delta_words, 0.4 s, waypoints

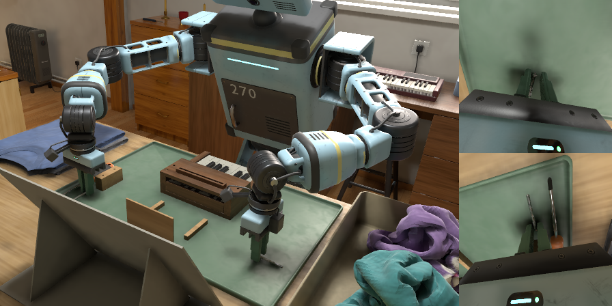R -357 630 1005, 0 100 1, -85 0 53, 9. L 101 628 769, 0 100 0, 53 0 85, 20. Base. Camera 649, 2 44 90, 100 -5 0

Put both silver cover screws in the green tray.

R right 0 close 9 L up 9 B500500500
